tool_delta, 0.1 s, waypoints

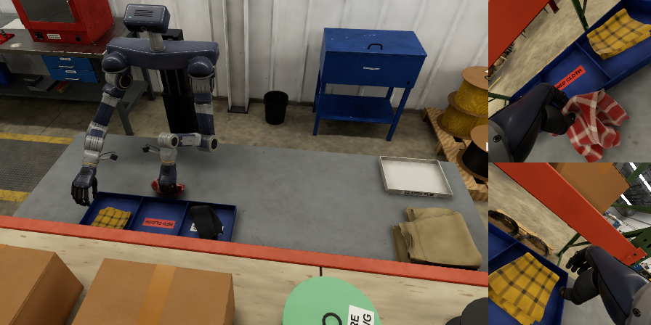R -665 1049 857, -4 95 -30, -14 -31 -94, 40, tips 15 19 125, 21 74 126, 4 74 126, -13 75 122, -27 77 110. L -365 1106 965, 2 99 14, 13 -14 98, 1, tips 15 -43 121, 21 -59 125, 4 -60 124, -13 -57 122, -28 -58 109. Base. Camera 1183, -1 70 71, 100 2 0

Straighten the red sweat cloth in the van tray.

R500500500500500500501t500500500l500500500 L499486503500500500499t502490496i499508497m500502499r500500500l500500500 B500500500
